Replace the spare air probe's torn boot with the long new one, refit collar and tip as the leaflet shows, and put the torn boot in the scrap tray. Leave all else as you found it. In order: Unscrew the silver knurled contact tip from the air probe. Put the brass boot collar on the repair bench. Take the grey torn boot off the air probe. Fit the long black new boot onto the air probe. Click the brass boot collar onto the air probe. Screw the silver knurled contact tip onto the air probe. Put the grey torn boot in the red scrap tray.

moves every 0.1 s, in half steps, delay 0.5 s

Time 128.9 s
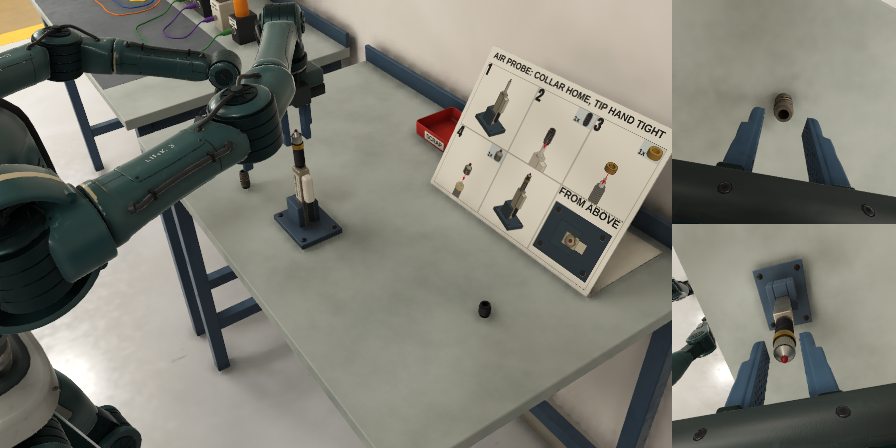C538 R467659521500600499579500561030e460607446 L432696557500600499434501575036e360623548

R501500498500390500500
R500500500500390500500
R500500500500392500500
R500500500500392500500
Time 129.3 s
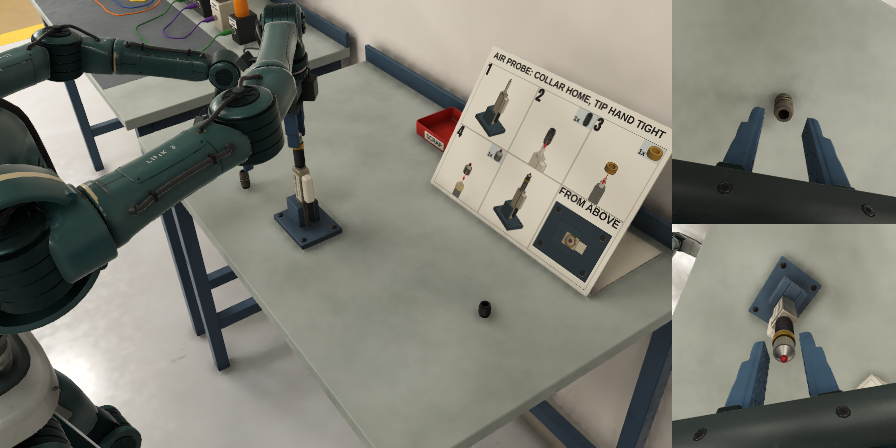C538 R467659520500600500509500600030e460607445 L432696557500600499434501575036e360623548

R500500500500398500500
R500500500500436500500
hold
hold
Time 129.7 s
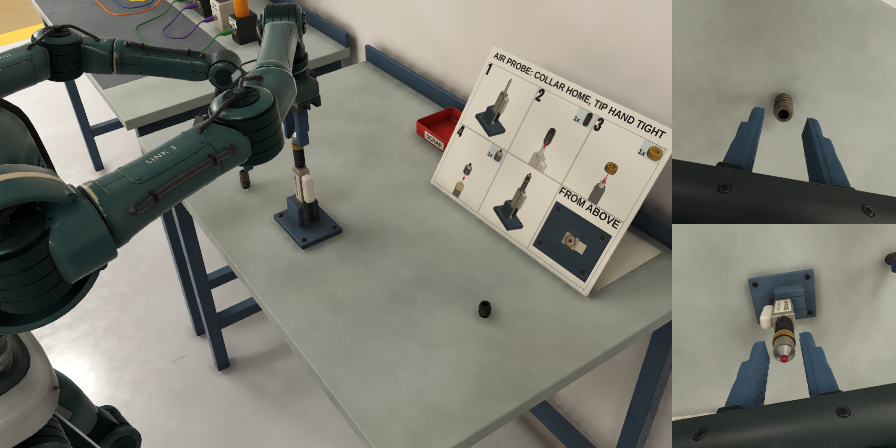C538 R467659520500600500433500574030e460607445 L432696557500600499434501575036e360623548

R500500500501500498470
hold
hold
hold
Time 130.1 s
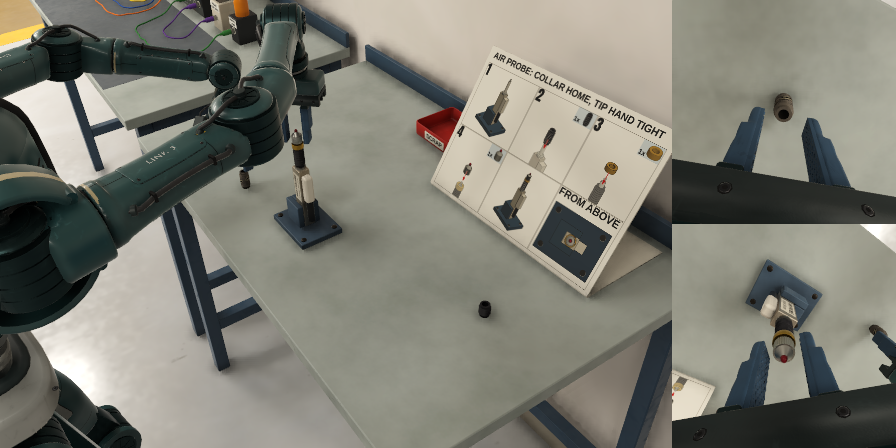C538 R467659520500600500403500524030e460607446 L432696557500600499434501575036e360623548

R500500500499508502500
R500500500499546502500
R500500500500586500500
R500500500500606500500
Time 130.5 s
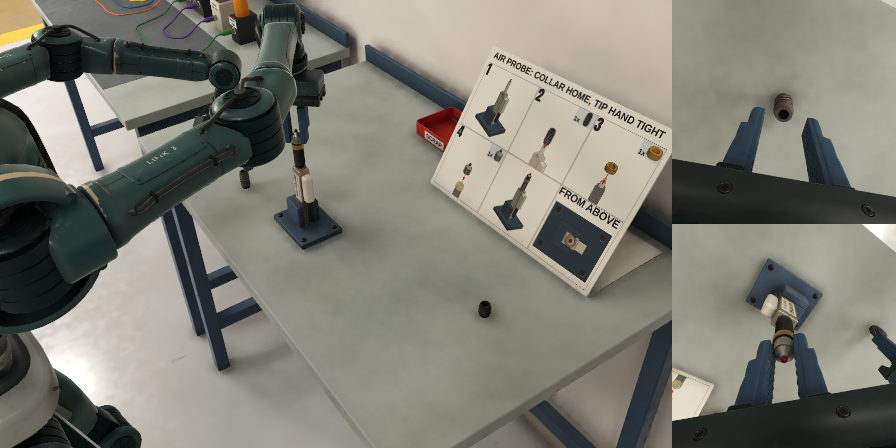C538 R467659520501600500403501524018e460607445 L432696557500600499434501575036e360623548

R500500500500610500500
R500500500500608500500
R500500500500608500500
R500500500500610500500
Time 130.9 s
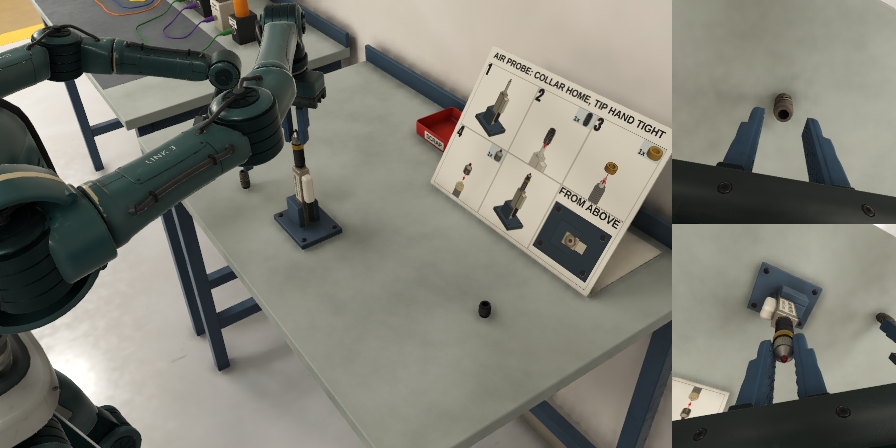C538 R467659520500600500411500546018e460607446 L432696557500600499434501575036e360623548

R500500500500610500500
R500500500500608500500
R500500500500608500500
R500500500500608500500
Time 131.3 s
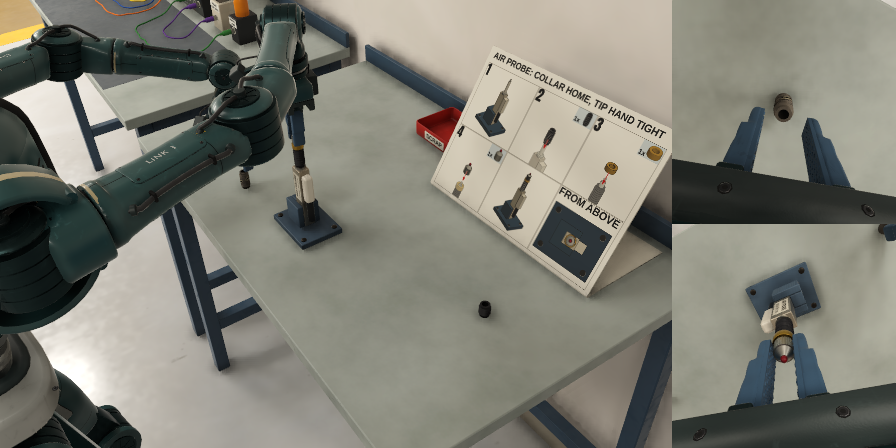C538 R467659520500600500473500596018e460607445 L432696557500600499434501575036e360623548

R500500500500610500500
R500500500500610500500
R500500500500608500500
R500500500500608500500
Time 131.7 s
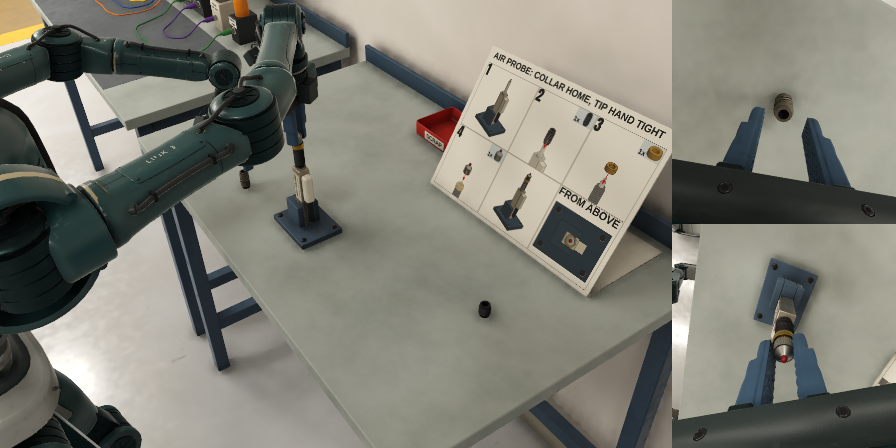C538 R467659520500600500553500585018e460607445 L432696557500600499434501575036e360623548

R500500500500610500500
R500500500500610500500
R500500500500608500500
R500502500500608500500
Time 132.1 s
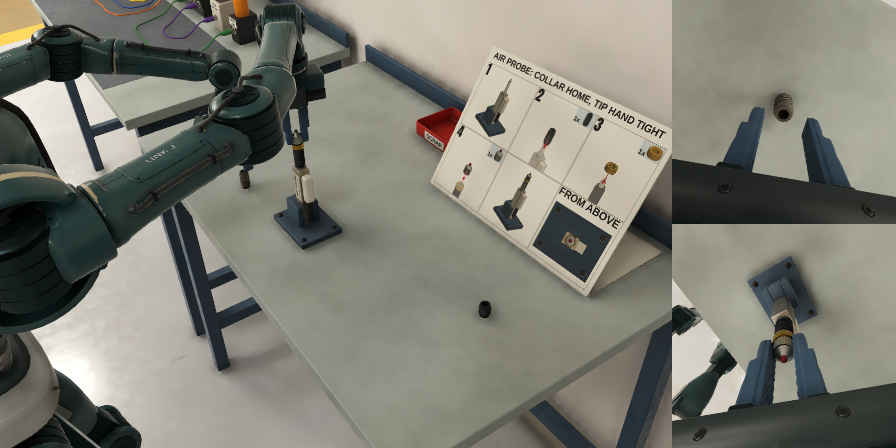C538 R467659521500600500598500519018e460607445 L432696557500600499434501575036e360623548

R500502500500610500500e499492502
R500500500500610500500
R500500500500608500500
R500502500500608500500
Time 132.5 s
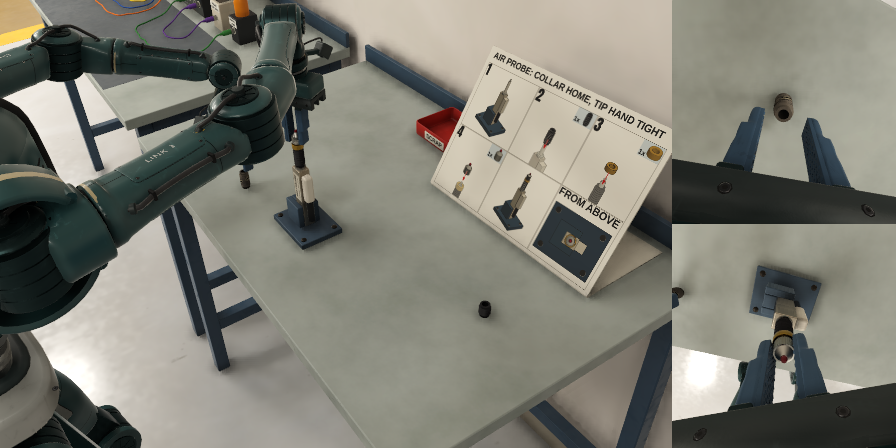C538 R467659521500600500580500440018e460607445 L432696557500600499434501575036e360623548

R500502500500610500500
R500502500500610500500
R500502500500608500500
R500502500500608500500
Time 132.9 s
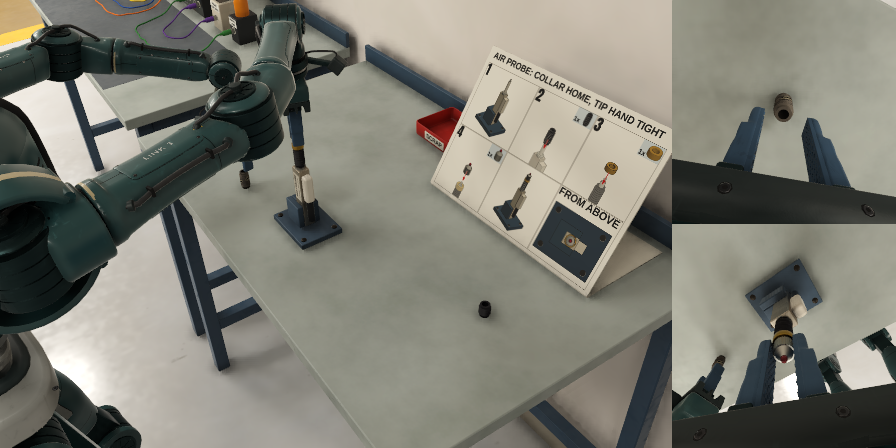C538 R467660520500600500511500401018e460605446 L432696557500600499434501575036e360623548

R499502502500602500500
R499502502500564500500
hold
hold
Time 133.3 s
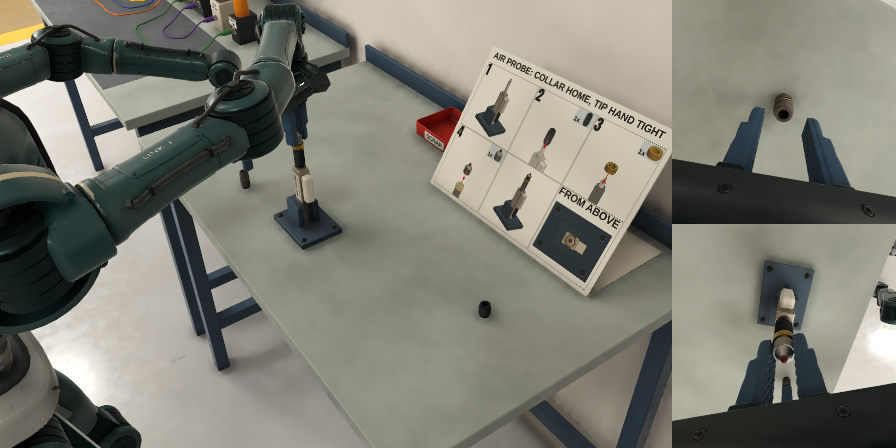C538 R467660520500600500434500425018e460605446 L432696557500600499434501575036e360623548

hold
hold
R500500500500500500515
R500500500500500500512
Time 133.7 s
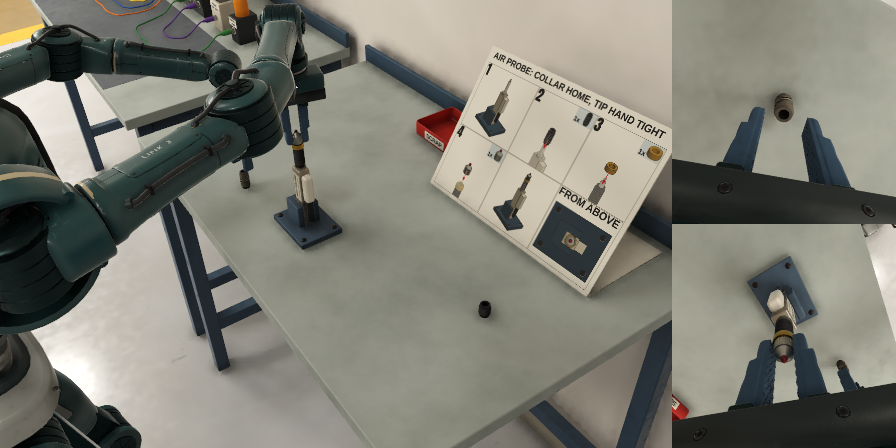C538 R467660520501600500403500474018e459605446 L432696557500600499434501575036e360623548

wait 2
R502500501500492500500
R502500501500454500500
R500500500500414500500
R500500500500396500500
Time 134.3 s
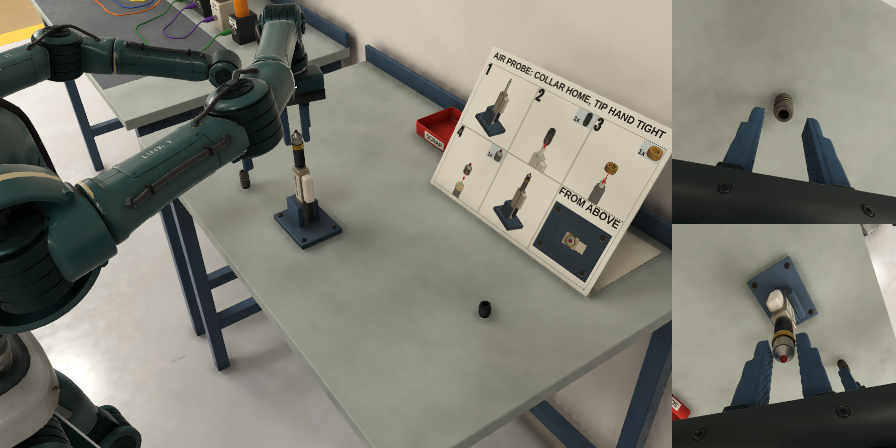C538 R467660520500600500403500474028e459605446 L432696557500600499434501575036e360623548

R500500500500392500500
R500500500500390500500
R500500500500390500500
R500500500500392500500
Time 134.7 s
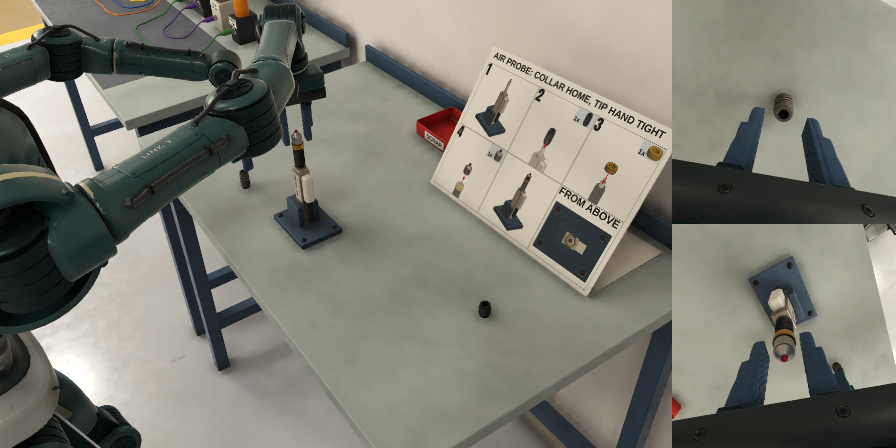C538 R467660520501600500408500460030e459605446 L432696557500600499434501575036e360623548

R500500500500392500500
R500500500500390500500
R500500500500390500500
R500500500500392500500
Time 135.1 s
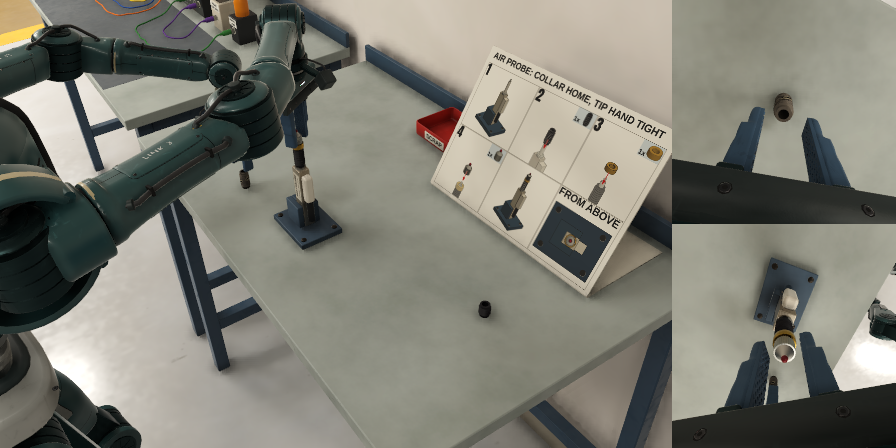C538 R467660520500600500465500406030e460605446 L432696557500600499434501575036e360623548

R500500500500392500500
R500500500500390500500
R500500500500390500500
R500500500500392500500
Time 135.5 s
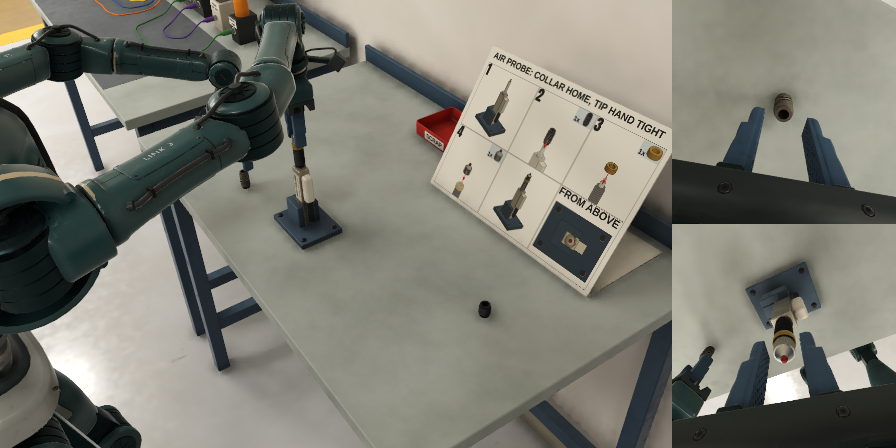C538 R467660520500600500546500411030e460606446 L432696557500600499434501575036e360623548

R500500500500392500500
R500502500500392500500
R500502500500390500500
R500500500500390500500
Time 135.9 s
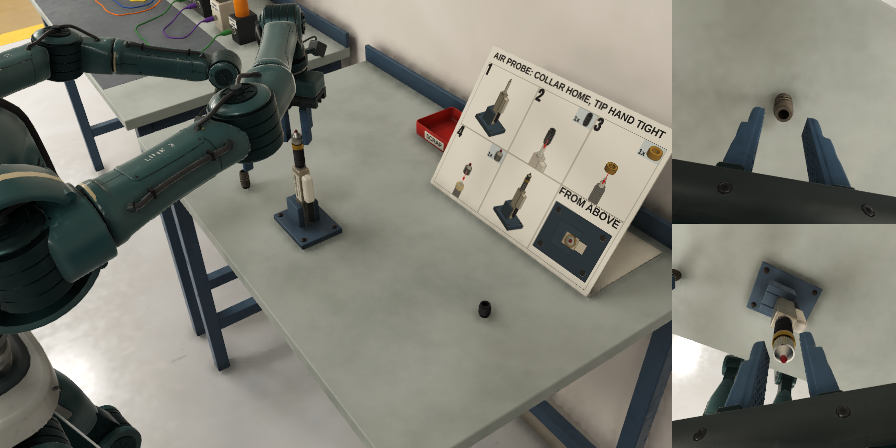C538 R467660521500600500596500473030e460606446 L432696557500600499434501575036e360623548

R500498500500392500500
R500500500500392500500
R500500500500392500500
R500500500500390500500
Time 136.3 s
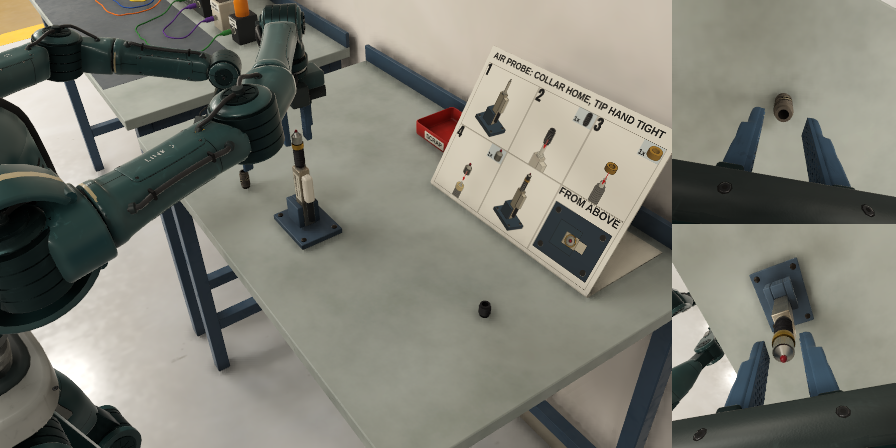C538 R467660521500600500585500552030e460607445 L432696557500600499434501575036e360623548

R500500500500390500500
R500500500500392500500
R500500500498392499500
R500500500498392499500
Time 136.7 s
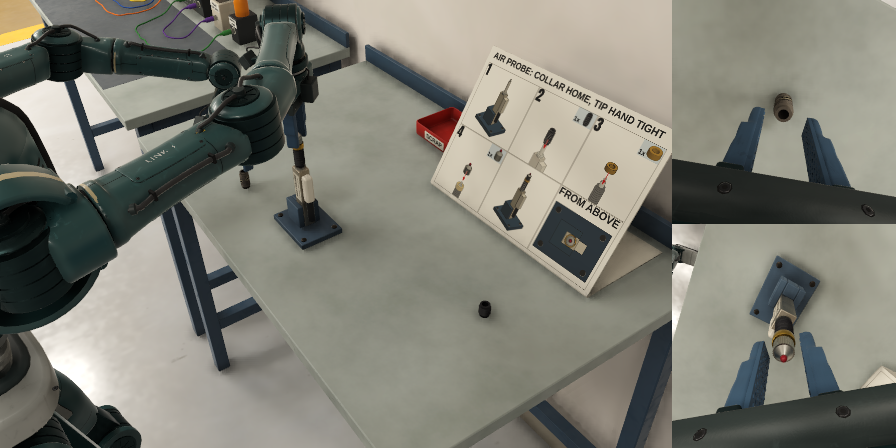C538 R467660520500600500519500598030e460607445 L432696557500600499434501575036e360623548

R500500500500398500500
R500500500500436500500
R500500500500478500500
hold
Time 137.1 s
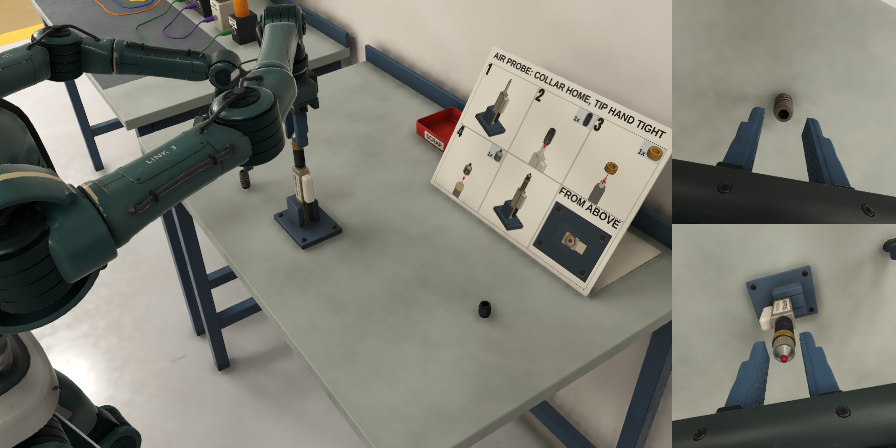C538 R467660520500600500441500581030e460607445 L432696557500600499434501575036e360623548

R500500500500500500470
R500500500
hold
hold
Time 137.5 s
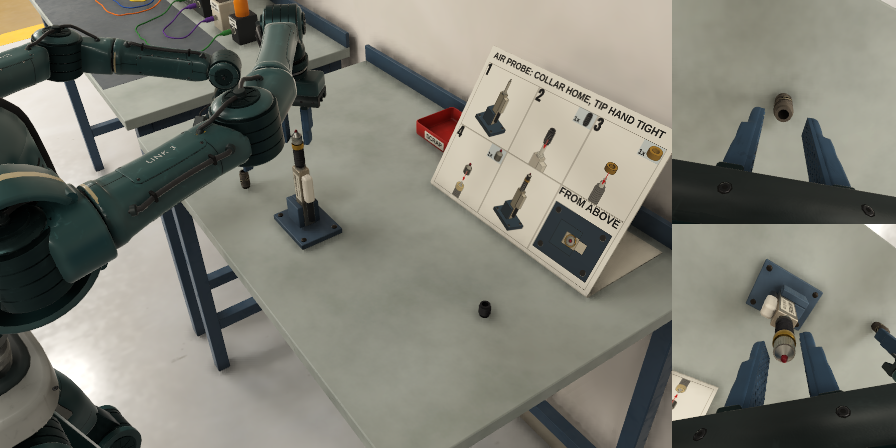C538 R467660520500600500403500526030e460607445 L432696557500600499434501575036e360623548

R500500500500508500500
R500500500500546500500
R500500500500588500500
R500500500500606500500
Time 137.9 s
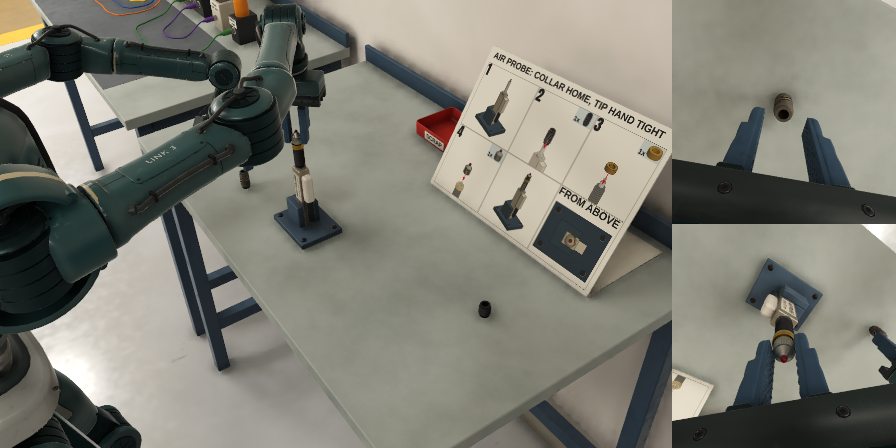C538 R467660520500600500403500524019e460607446 L432696557500600499434501575036e360623548

R500500500500608500500
R500500500500608500500
R500500500500608500500
R500500500500610500500
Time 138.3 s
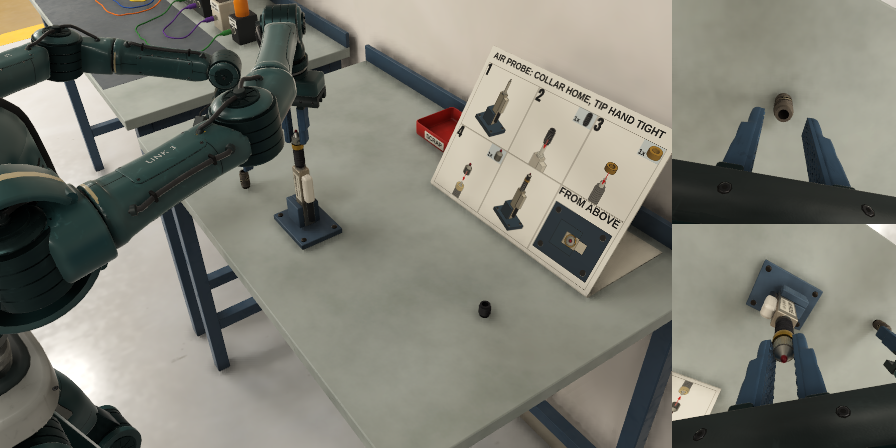C538 R467660520500600500408500538018e460607446 L432696557500600499434501575036e360623548

R500500500500610500500
R500500500500608500500
R500500500500608500500
R500500500500610500500
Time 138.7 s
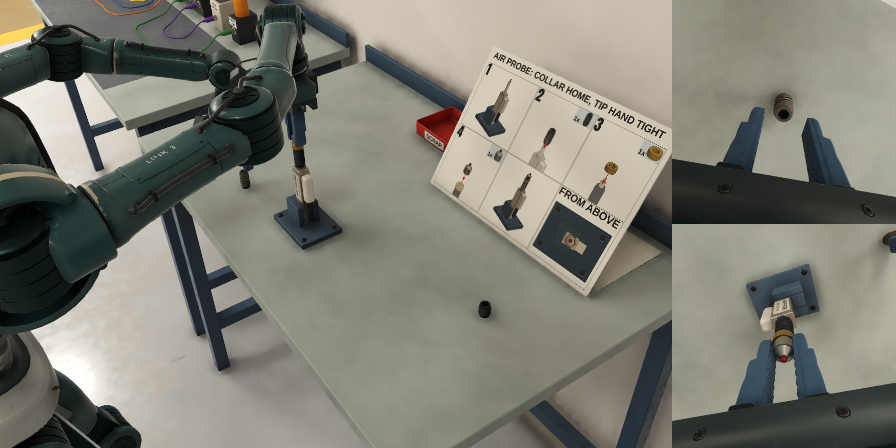C538 R467660520500600500464500593018e460607446 L432696557500600499434501575036e360623548

R500500500500610500500
R500500500500608500500
R500500500500608500500
R500500500500610500500
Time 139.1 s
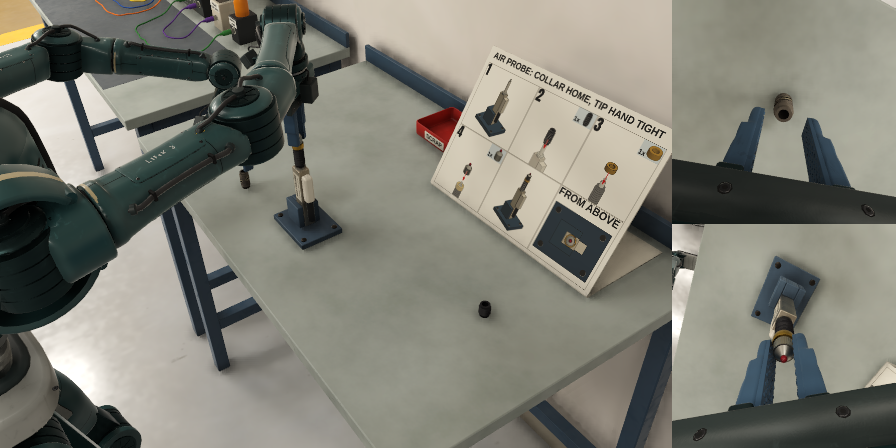C538 R467660520500600500544500590018e460607446 L432696557500600499434501575036e360623548

R500500500500610500500
R500500500500608500500
R502500501500608500500
R502500501500610500500
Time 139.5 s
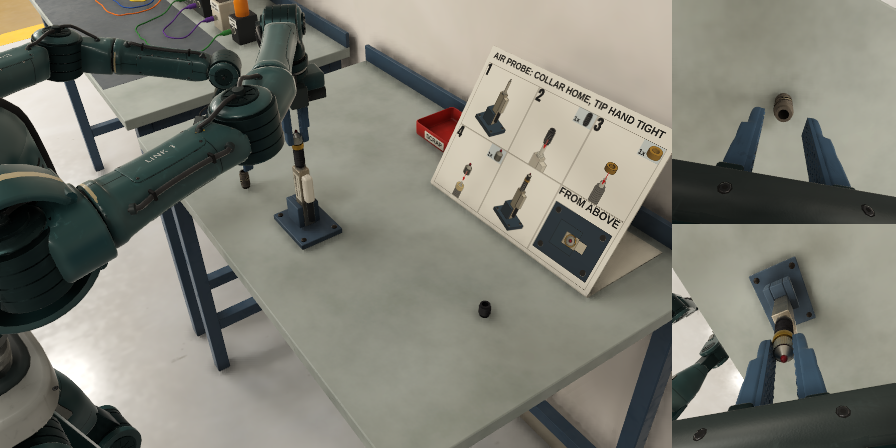C538 R467660520500600500596500529018e460607445 L432696557500600499434501575036e360623548

R502500501500610500500
R500500500500608500500
R500500500500608500500
R500500500500610500500
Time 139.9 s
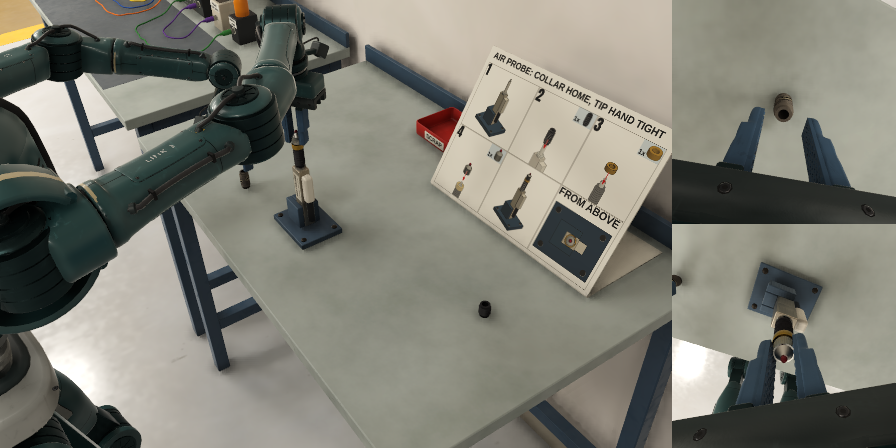C538 R467660520500600500586500449018e460607445 L432696557500600499434501575036e360623548

R500500500500610500500
R500500500500608500500
R500500500500608500500e499490502
R500500500500610500500
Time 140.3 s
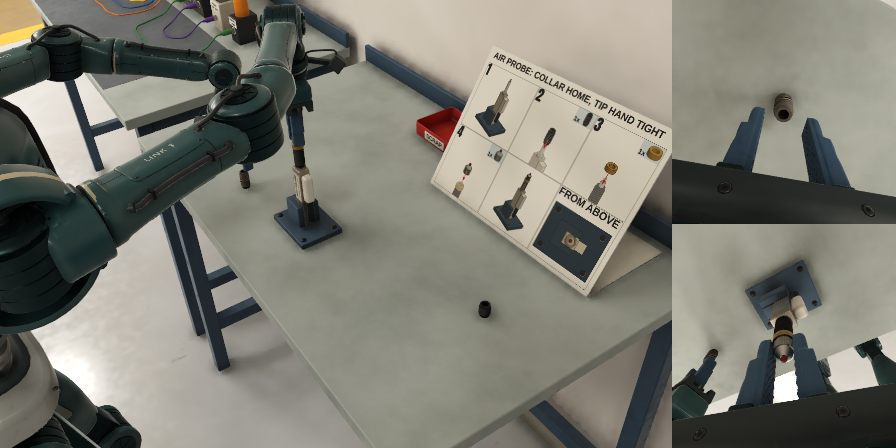C538 R467660520500600501521501402018e460606445 L432696557500600499434501575036e360623548

R500500500500602500500
R500500500500562500500
R500500500500522500500
hold
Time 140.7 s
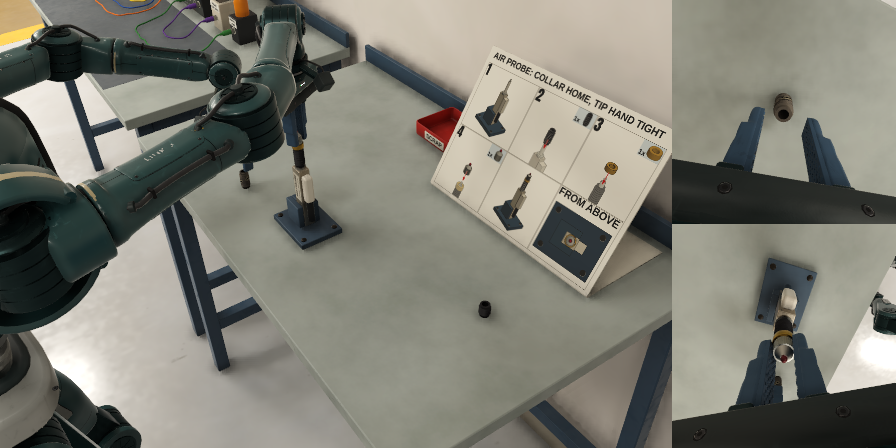C538 R467660520500600500443501418018e460606445 L432696557500600499434501575036e360623548

hold
hold
R500500500500500500515
R500500500500500500512
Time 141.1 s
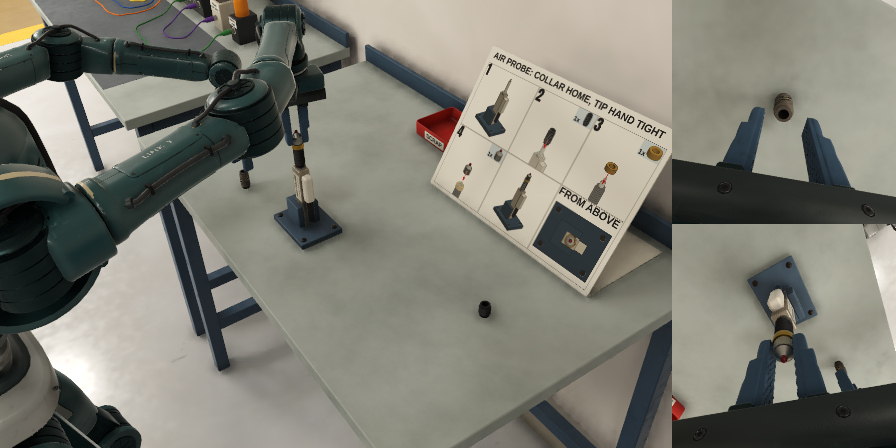C538 R467660520500600500404501472018e460605445 L432696557500600499434501575036e360623548

hold
hold
R500500500500492500500
R500500500500454500500
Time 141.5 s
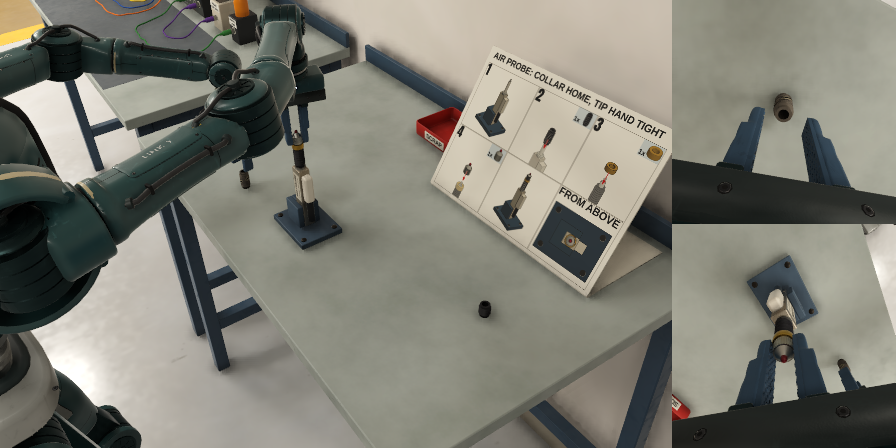C538 R467660520500600500403501474018e460605445 L432696557500600499434501575036e360623548

R500500500500414500500
R500500500500396500500
R500500500500392500500
R500500500500390500500
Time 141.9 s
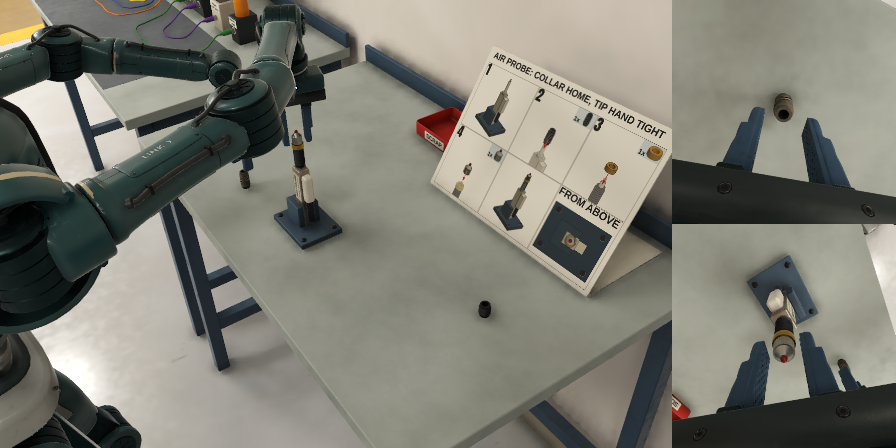C538 R467660520500600500404500474030e460605445 L432696557500600499434501575036e360623548

R500500500500390500500
R500500500500390500500
R500500500500392500500
R500500500500392500500
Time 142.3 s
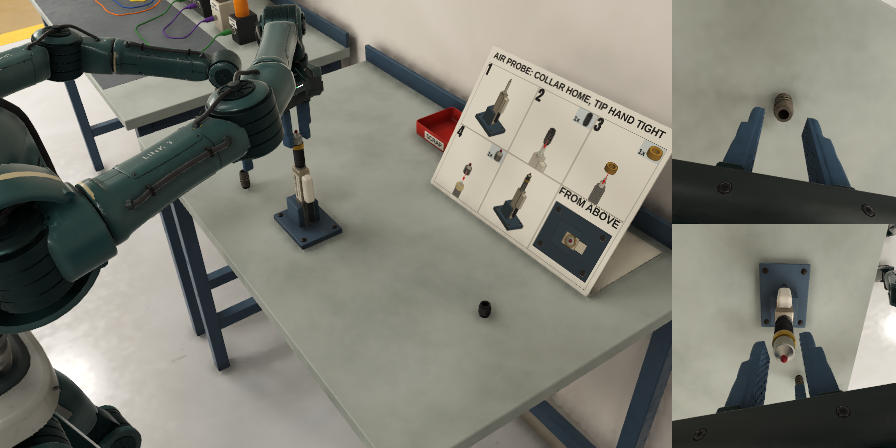C538 R467660520500600501438500421030e460605445 L432696557500600499434501575036e360623548

R500500500500390500500
R500500500500390500500
R500500500500392500500
R500500500500392500500
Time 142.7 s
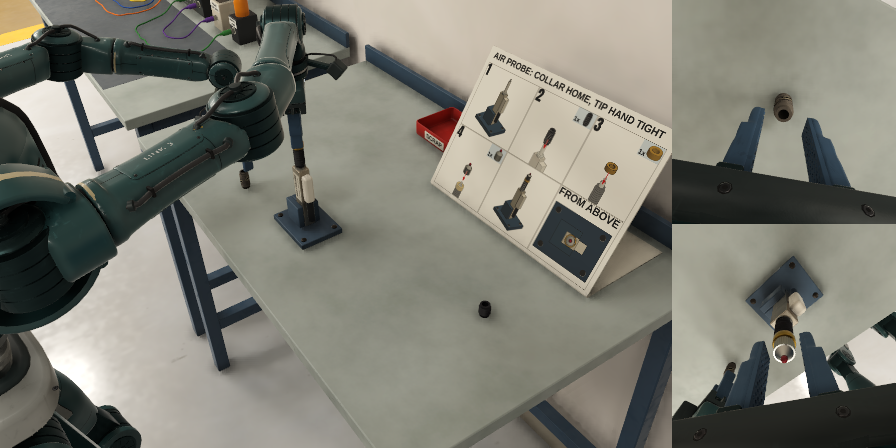C538 R467660520500600500516500401030e460606446 L432696557500600499434501575036e360623548

R500500500502392501500
R500500500502390501500
R500500500500390500500
R500500500500392500500
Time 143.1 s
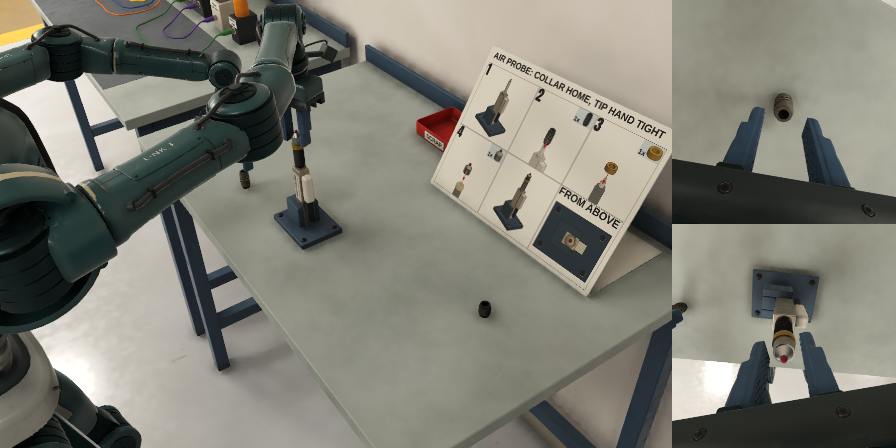C538 R467660520499600500584500445030e460606446 L432696557500600499434501575036e360623548

R500500500500392500500
R501500498500392500500
R500500500500390500500
R500500500500390500500
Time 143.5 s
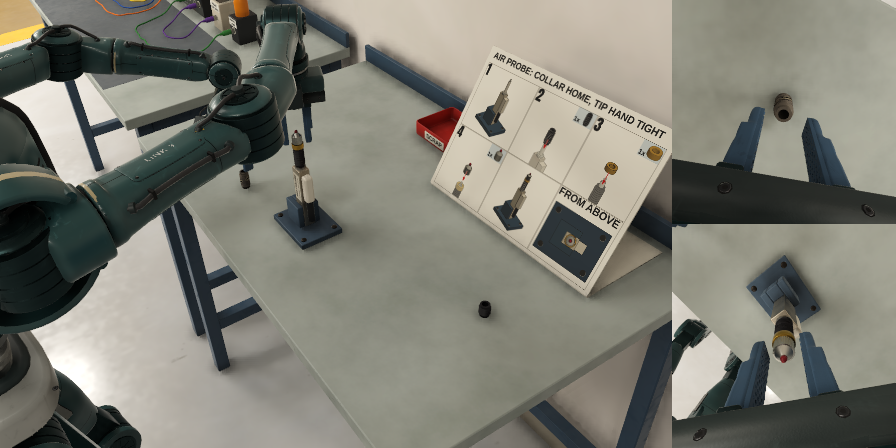C538 R467660521499600500597501524030e460606445 L432696557500600499434501575036e360623548

R500500500500392500500
R500500500500392500500
R500500500500390500500
R500500500500390500500
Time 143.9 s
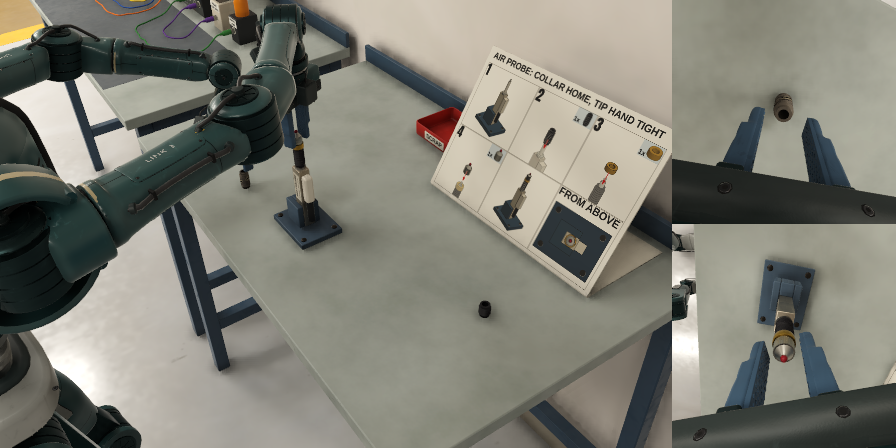C538 R467660520500600499548501587030e460607446 L432696557500600499434501575036e360623548

R500500500500392500500
R500500500500392500500
R500500500500398500500
R500500500500436500500
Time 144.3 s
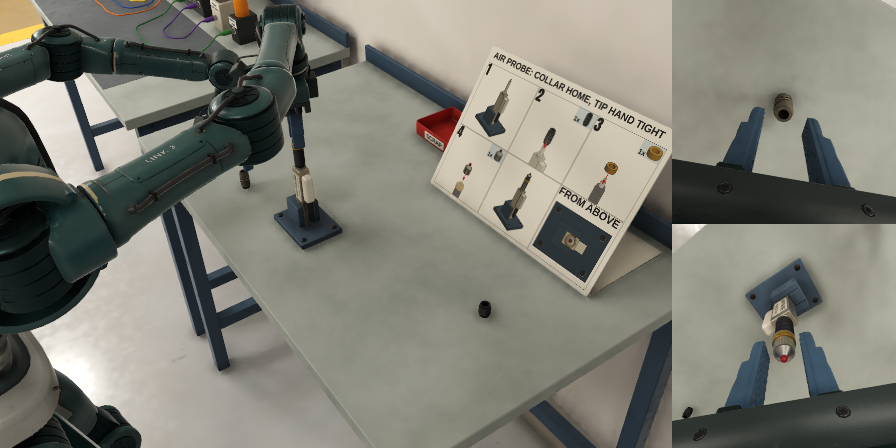C538 R467660520500600499468501595030e460607446 L432696557500600499434501575036e360623548

hold
hold
R500500500500500500470
hold
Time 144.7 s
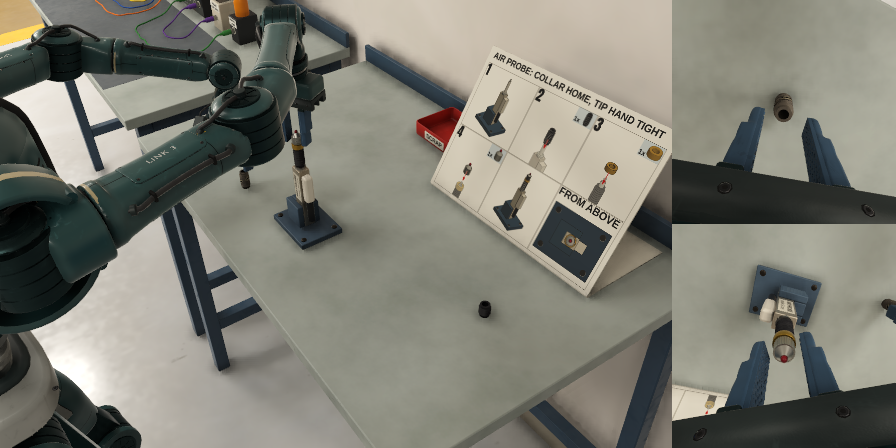C538 R467660520500600500409500542030e460607445 L432696557500600499434501575036e360623548

hold
hold
R500500500500508500500
R500500500500546500500
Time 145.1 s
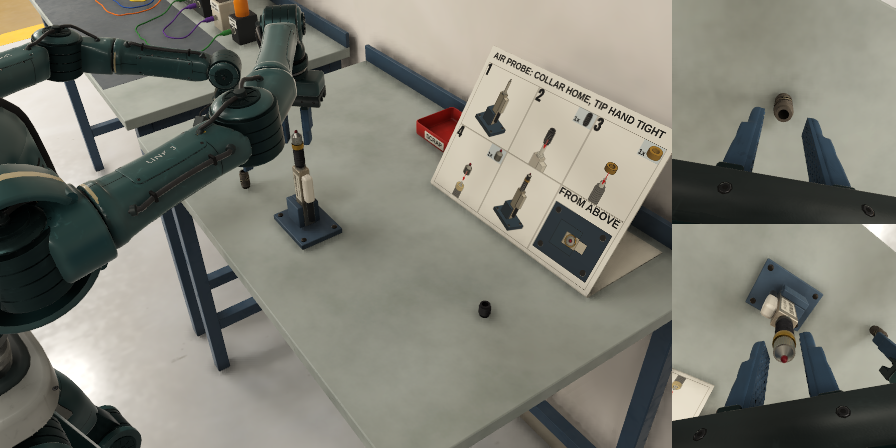C538 R467660520500600500403500524030e460607445 L432696557500600499434501575036e360623548

R500500500500588500500
R500500500500606500500
R500500500500608500500
R500500500500610500500
